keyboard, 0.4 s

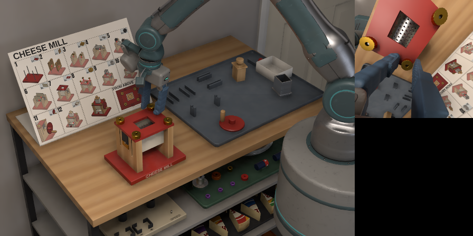R -84 1012 1453, -8 99 7, -81 -10 58, 34. Base. Camera 1165, 0 59 81, 100 -1 0

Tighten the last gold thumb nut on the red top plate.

> a2 r1 s9 q33
